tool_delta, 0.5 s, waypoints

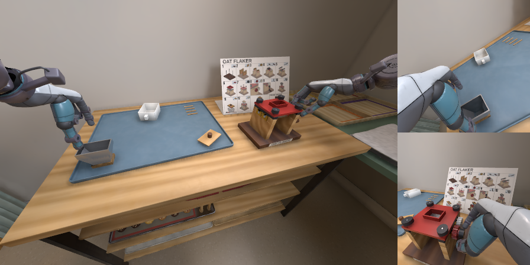R 432 279 510, -52 84 -12, -30 -5 95, 18, tips 22 31 153, 23 86 155, 9 53 87. L -353 250 323, 0 100 0, 30 0 -95, 64, tips 22 -1 153, 21 -115 155, 8 -54 93. Camera 400, 0 62 78, 100 0 0

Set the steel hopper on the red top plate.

R492502483501499500504t500497500i500502500m500501506 L500500500500500500501t500500500i500500500m500500500
